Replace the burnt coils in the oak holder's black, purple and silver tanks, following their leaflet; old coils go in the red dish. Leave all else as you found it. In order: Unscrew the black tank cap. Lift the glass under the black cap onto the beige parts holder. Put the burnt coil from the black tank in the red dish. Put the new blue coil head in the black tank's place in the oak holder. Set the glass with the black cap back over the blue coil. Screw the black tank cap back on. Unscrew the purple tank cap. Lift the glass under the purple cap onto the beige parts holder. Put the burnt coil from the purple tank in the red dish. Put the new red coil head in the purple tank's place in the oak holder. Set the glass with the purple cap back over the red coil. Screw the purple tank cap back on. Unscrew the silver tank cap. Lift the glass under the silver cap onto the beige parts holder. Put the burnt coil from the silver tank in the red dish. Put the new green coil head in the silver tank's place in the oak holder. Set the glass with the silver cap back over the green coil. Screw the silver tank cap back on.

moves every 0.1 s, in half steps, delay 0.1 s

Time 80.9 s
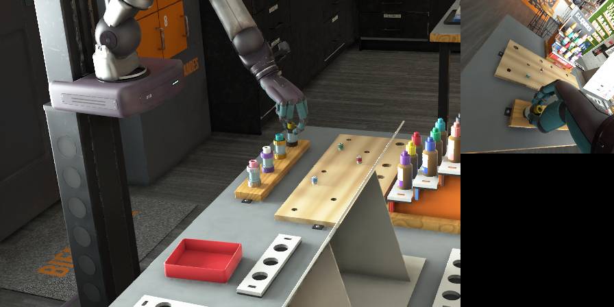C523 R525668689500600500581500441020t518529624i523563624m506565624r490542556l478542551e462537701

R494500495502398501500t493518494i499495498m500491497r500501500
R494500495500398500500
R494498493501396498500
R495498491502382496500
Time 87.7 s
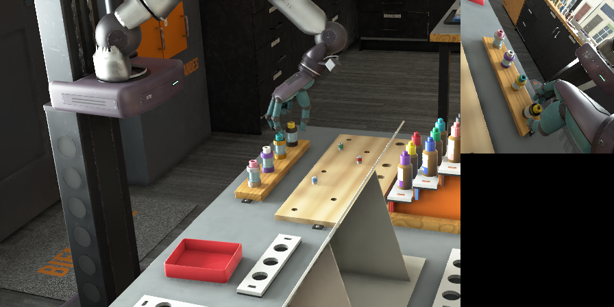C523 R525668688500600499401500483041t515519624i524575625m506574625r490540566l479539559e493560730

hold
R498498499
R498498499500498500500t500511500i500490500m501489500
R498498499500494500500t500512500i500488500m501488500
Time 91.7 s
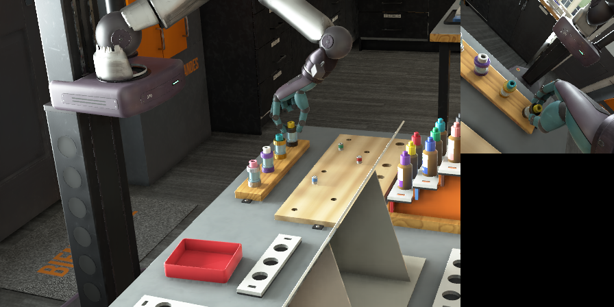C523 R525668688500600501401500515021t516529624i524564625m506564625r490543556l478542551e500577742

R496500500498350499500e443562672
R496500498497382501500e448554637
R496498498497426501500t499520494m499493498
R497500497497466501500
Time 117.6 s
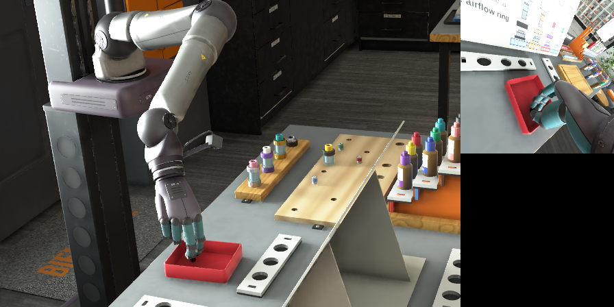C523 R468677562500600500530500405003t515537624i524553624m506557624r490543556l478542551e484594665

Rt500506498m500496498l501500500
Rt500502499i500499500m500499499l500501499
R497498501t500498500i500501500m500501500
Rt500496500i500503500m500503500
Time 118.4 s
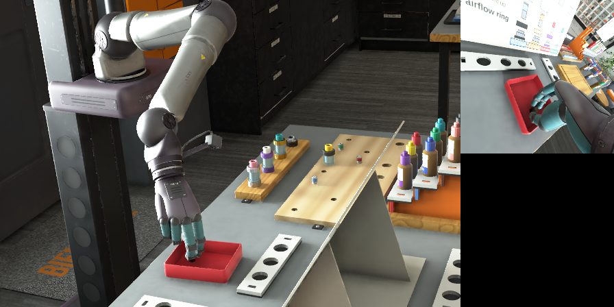C523 R468676562500600501530500405016t515531624i524560625m506563625r490543557l478541552e484594665

R560454566500476500500r500500504l500499503e535464555
R588468598500464500500r500500504l500500503
R603478618500458500500r500500502l500500502
R611484628500454500500r500500502
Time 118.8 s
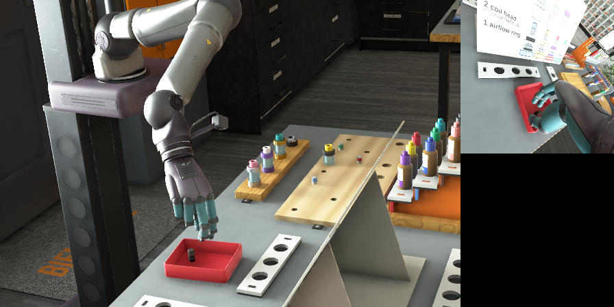C523 R476669570500600500540500408024t515527624i524566626m506566626r490541563l478540557e488588672

R617488631500452500500r500500502l501500501
R617492631500450500500l501500501e534462596
R617494631500450500500e530470594
R614494632502450501500l500499501e527476593
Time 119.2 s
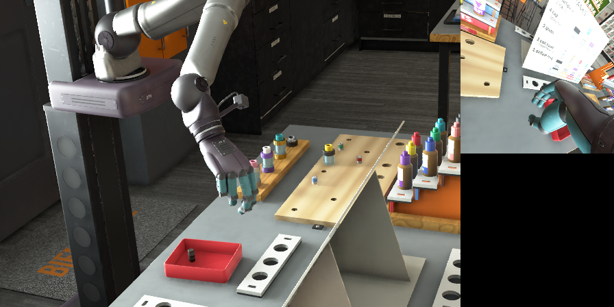C523 R496667592500600499564500423024t515527624i524566626m506566626r490541566l479540559e496579691

R612494631502452501500e521476590
R609492629503452499500e516476588
R605494628501454498500
R597494616501458498500
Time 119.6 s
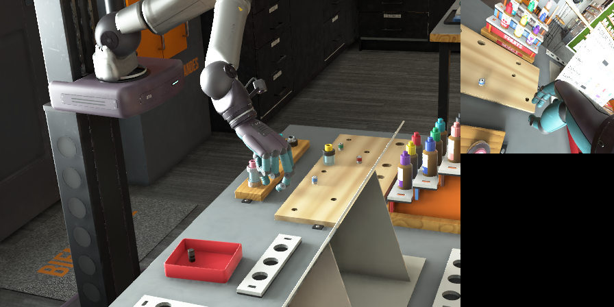C523 R512666610499600500580500440024t515527624i524566626m506566626r490541566l478539559e499576702

R591494602500462500500
R576498584502466501500
R564504568502472501500e506502536
R541514545e508512521
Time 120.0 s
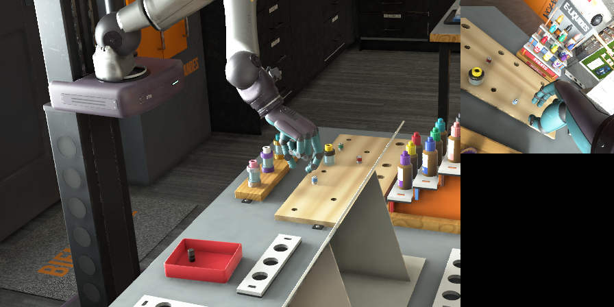C523 R527666627500600500591500459024t515527624i524566626m506566626r490541566l478539559e500573713

R524524526501490498500
R509522510
hold
hold
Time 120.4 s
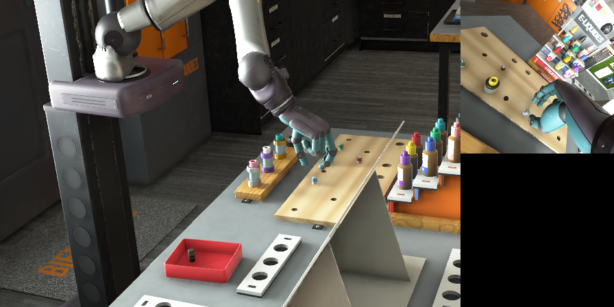C523 R533669633500600500594500467024t515527624i524566626m506566626r490541566l478539559e501575716

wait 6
R496500498
hold
hold
hold
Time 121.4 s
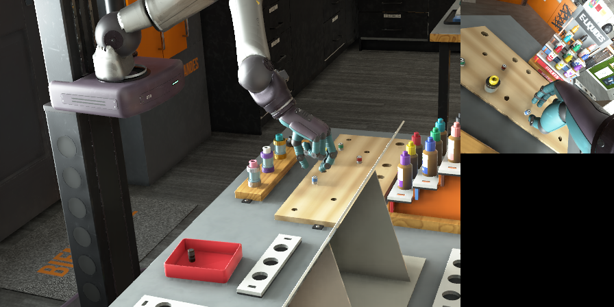C523 R533669633500600500594500467024t515527624i524566626m506566626r490541566l478539559e501575715

R496508500
R495520502
R494530504
R494534504
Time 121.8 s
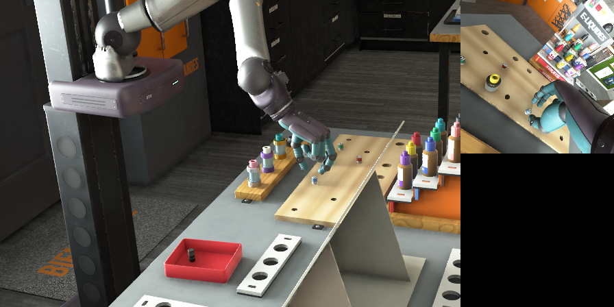C523 R533671633500600500594500467024t515527624i524566626m506566626r490541566l478539559e501576715

R497530503
R497524503
R497516501
R498510499
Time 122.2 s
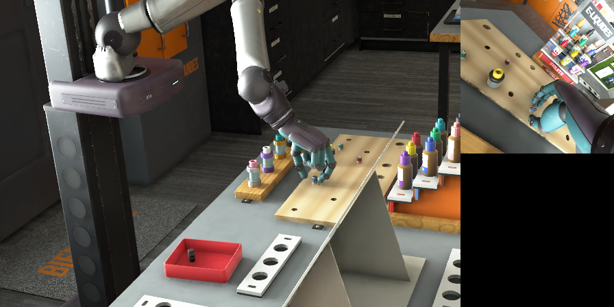C523 R532676633500600500594500467024t515527624i524566626m506566626r490541566l478539559e502578714

hold
hold
hold
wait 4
Rt500510501i500494500m500495500
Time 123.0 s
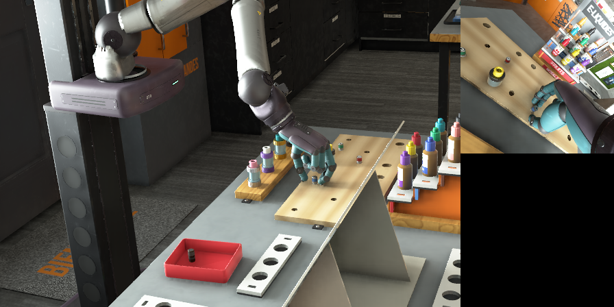C523 R532677633500600500594500467024t515527624i524566626m506566626r490541566l478539559e502579714

hold
Rt500504500i500494500m500494500
Rt500503500i500495500m500494500
Rt500505498i500497499m500498499r500500499
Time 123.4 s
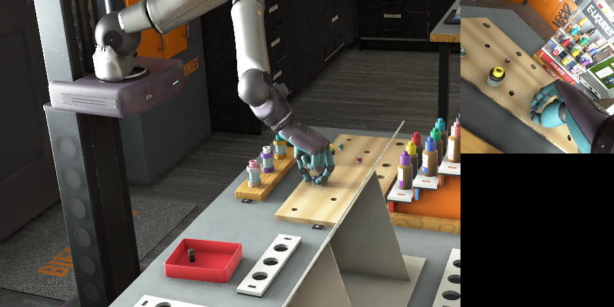C523 R532677633500600500594500467010t515535625i524559626m506560626r490541566l478539559e502579714

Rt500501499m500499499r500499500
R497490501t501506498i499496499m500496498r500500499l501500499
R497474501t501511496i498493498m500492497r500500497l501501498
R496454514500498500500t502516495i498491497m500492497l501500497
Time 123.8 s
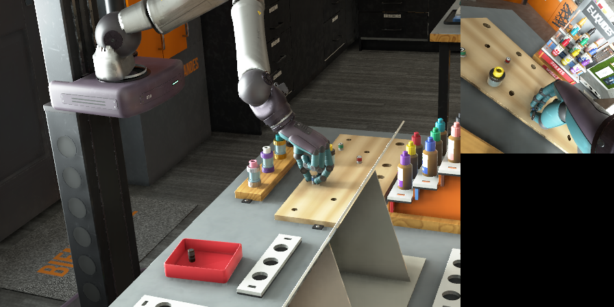C523 R532677633500600500594500467005t515537624i524556625m506557625r490540565l479539559e502579714

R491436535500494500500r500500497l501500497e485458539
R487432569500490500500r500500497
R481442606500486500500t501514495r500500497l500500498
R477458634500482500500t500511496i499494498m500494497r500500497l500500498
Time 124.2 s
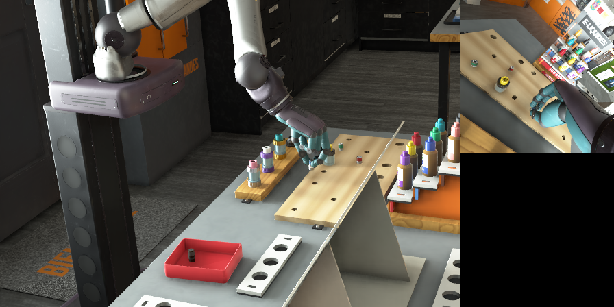C523 R531667640500600500595500470002t516539624i524556625m506557625r490540561l479539555e500573719

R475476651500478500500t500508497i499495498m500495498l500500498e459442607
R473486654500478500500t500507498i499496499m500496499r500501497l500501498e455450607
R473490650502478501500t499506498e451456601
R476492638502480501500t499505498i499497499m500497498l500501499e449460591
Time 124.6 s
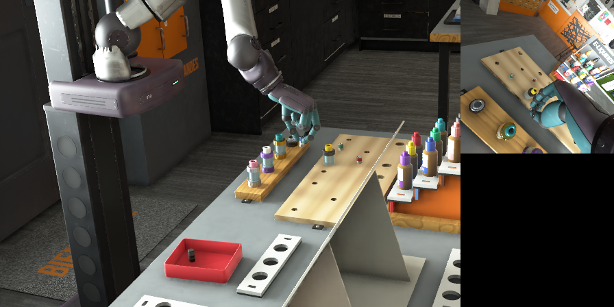C523 R528663663500600499598499481003t516538624i524556625m506557625r490541558l479540553e494563735

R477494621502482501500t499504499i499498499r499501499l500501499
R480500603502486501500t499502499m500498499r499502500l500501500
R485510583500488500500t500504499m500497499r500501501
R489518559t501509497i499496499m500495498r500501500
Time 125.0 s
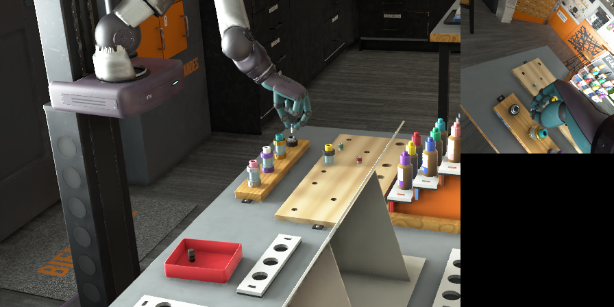C523 R525663682500600500599500490004t515537624i523555625m506557625r490542557l478541552e486557748

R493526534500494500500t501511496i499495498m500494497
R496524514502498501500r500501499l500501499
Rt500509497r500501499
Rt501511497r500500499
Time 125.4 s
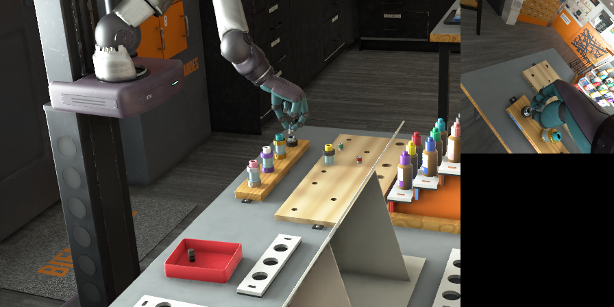C523 R524666688500600500600500493003t515538624i524555625m507557625r490543557l478542552e485558752

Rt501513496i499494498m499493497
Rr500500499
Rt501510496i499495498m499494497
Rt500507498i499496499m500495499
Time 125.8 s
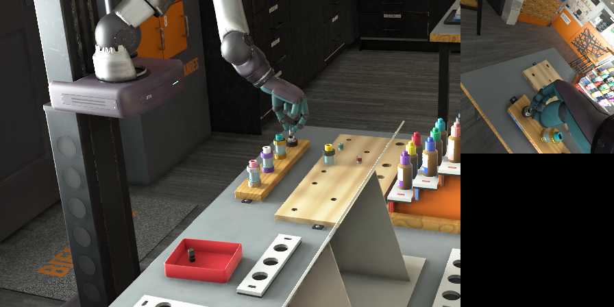C523 R524667688500600500600500493002t515539624i524555625m506557625r490543556l478542551e485558752

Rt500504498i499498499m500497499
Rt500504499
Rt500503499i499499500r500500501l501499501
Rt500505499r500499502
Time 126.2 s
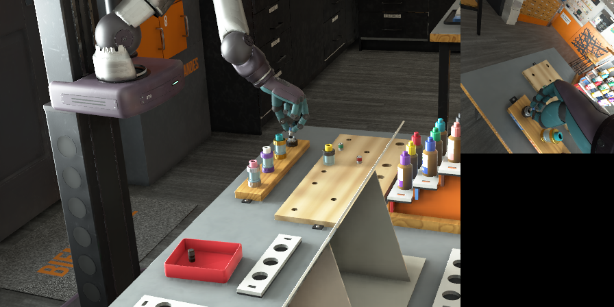C523 R524667688500600500600500493003t515538624i524555625m506557625r490543556l478542551e485558752

Rt500507498i499497499m500496498r500500501
R497500501498500499500t500505499m500497499
R497500503496500494500t500503499i500498499m500498499
R497502503494500489500t500502499i500499500r500499501l500500501
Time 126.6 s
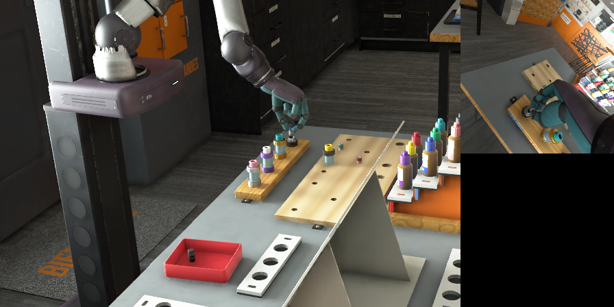C523 R524667688500600500600500493004t515538624i523555625m506557625r490543557l479541552e485558752

R497504503t500501499r500499502l500499502
R497508501i500499500m500499500r500499503l500499503
R496510498t500504499m500498499
R496512498t500508498i499497499m500496498r499500500l501500500
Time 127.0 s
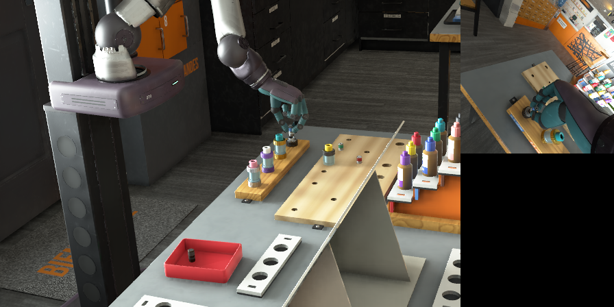C523 R524668688505600498600495493005t515537624i524555625m506557625r490542560l478540555e486559753

R496512498t501510497i499496498m500494497r500501498l501501498
R496512498t500509497m500495498r500501497
R496512498t500507498l500501498e512518503
R496510498r500501498l500501498
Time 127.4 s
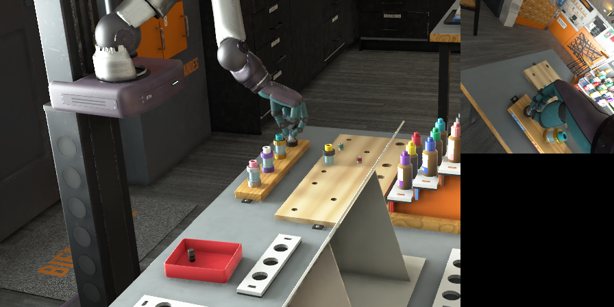C523 R524670688505600498600495493003t515538624i524555625m506557625r490542558l479541553e487561753

R496508498t500508498m500494498
Rm500495498r500501498
Rt500507498i499497499m500496498
Rt500505499i499498500m500497499
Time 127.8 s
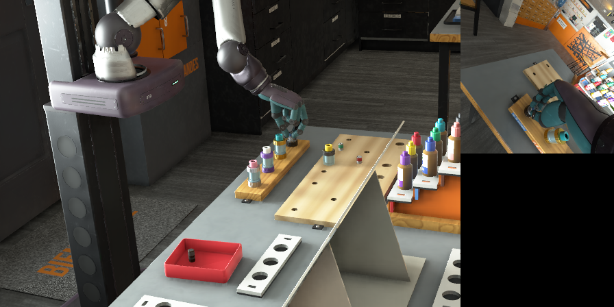C523 R524671688505600498600495493003t515538624i524555625m506557625r490543556l478542551e488563753

Rt500503499i499499500m500498499r500499501l500499501
Rt500502499r500499503l500499502
Rt500501500i500499500m500499500r500500501l500500501
R496500498t500501500i501500500m500499500r500501499l500501499
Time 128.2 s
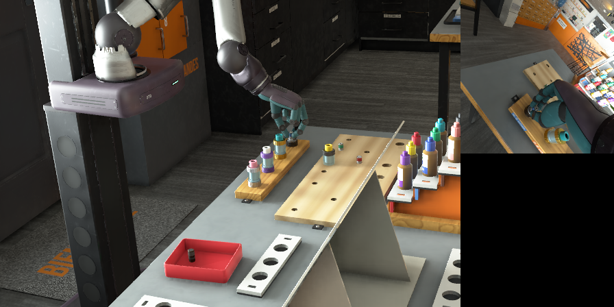C523 R524671688505600498600495493004t515537624i524555625m506557625r490542558l478541552e489563753

Rt500499500i500502500m500502500
Rt500497499i500504499m500505500
R502488495500498500500t500489500i501511500m500512501r500499501l500500501
R509468484500496500500t500481500i501522499m500523500l501498505
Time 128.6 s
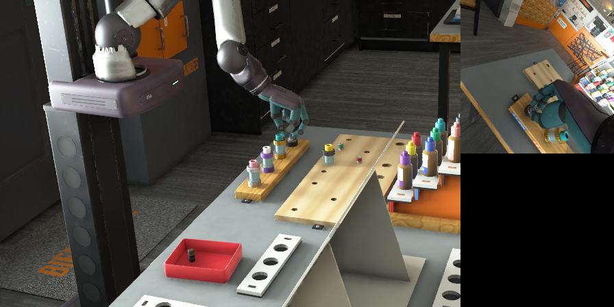C523 R524671688505600498600495493010t515535624i524559625m506560624r490543557l478542551e488563753

R529454460500490500500i499517500m500515500r500497504l500498504
R550456426499480502500i499508500m500507500r500497504l501497504e522496435
R569466399500472504500r500499506l501499503e544520410
R580474385502470505500m500499500l501499503e554538397
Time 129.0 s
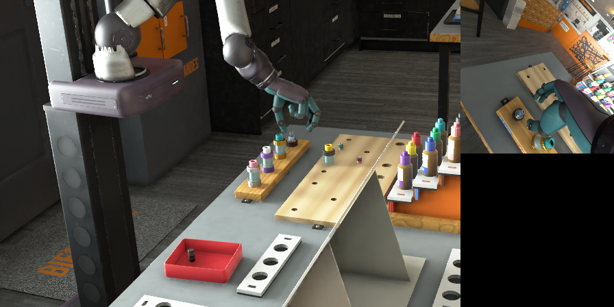C523 R529665681505600498600495499045t515517624i524577625m506578625r491540561l478539556e488560749

R574480388504472506500r499501503e549544395
R564484401504474506500r500500502l500500501e540544404
R548492421502480505500
R532504444501486503500r500500501
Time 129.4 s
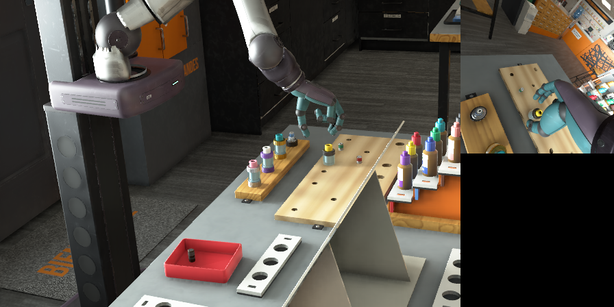C523 R542662663500600500599500516045t515517624i524577625m506577625r490540565l479539559e497568729

R517512466500492500500l500500501
hold
hold
hold
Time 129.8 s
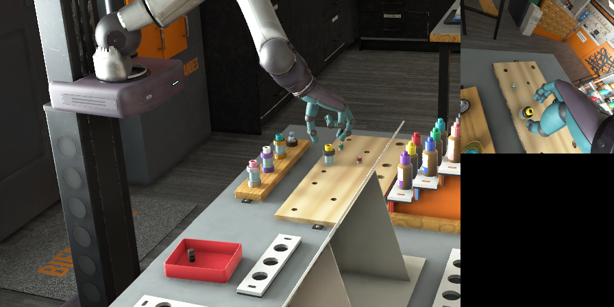C523 R544664659500600500598500520045t515517624i524577625m506577625r490540566l478539560e499571725

hold
R498498499500500500500
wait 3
R496510500
R496524500
R496538500
R496546498
